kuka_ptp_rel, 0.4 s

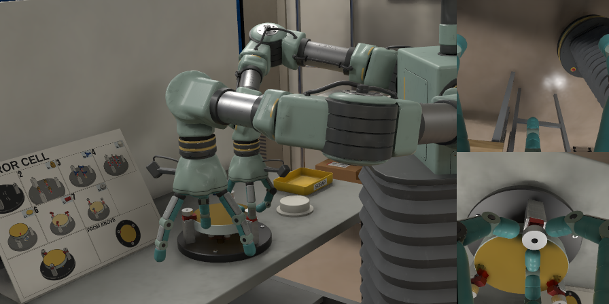R joints 106 29 -121 113 -106 74 -152, 444 -133 90, 0 0 -100, 86 51 0, 32, tips 0 -24 132, 22 11 132, -20 11 132. L joints 104 46 -97 90 -118 113 -83, 535 285 213, 0 0 -100, 0 -100 0, 142, tips 0 82 147, 71 -41 147, -71 -41 147. Torso joints 429. Base. Camera 491 1294 647, 0 -96 -27, -100 2 -6

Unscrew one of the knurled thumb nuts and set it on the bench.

R: PTP_REL {A1 -1.49, A2 0.81, A3 2.14, A4 0.17, A5 -1.83, A6 2.32, A7 22.80}
R: GRIP(34.1)
R: SET_thumb({thumb_x 0.0, thumb_y -0.4, thumb_z 1.4})
R: SET_index({index_x -1.7, index_y 0.2, index_z 0.2})
